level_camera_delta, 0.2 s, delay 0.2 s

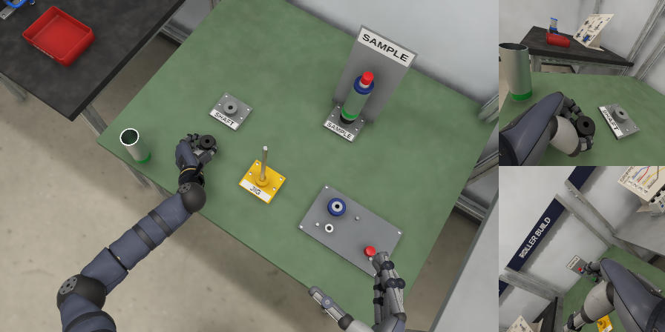R 148 595 46, -43 10 90, 90 13 42, 96, tips 15 -12 123, 21 106 124, 4 106 125, -13 107 122, -28 104 102. L -123 1011 441, 48 63 61, 79 0 -61, 23, tips 14 -20 124, 15 -71 125, 6 -44 71, -10 -40 63, -21 -39 57. Camera 1052, 0 94 34, 100 0 0

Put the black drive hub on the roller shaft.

R500500499 L500468500500500500485t502478495i502520495m500500496r500500496l500499497
